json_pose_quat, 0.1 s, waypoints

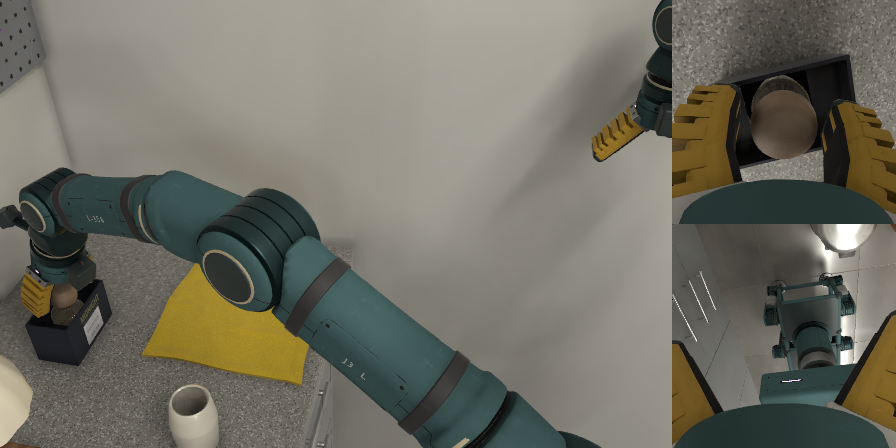R 545 58 283, 0 0 -100, 0 -100 0, 87. L 332 854 97, 12 31 -94, 93 -37 0, 51. Camera -295 315 782, 77 16 -62, 20 -98 0
{"right": {"position": [0.545, 0.058, 0.283], "rotation": [0.000, -1.000, 0.000, 0.000], "gripper": 0.087}, "left": {"position": [0.332, 0.854, 0.097], "rotation": [0.096, -0.816, -0.552, -0.142], "gripper": 0.051}}

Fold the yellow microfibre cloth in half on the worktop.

{"right": {"position": [0.545, 0.058, 0.284]}, "left": {"rotation": [0.095, -0.818, -0.549, -0.142], "gripper": 0.050}}
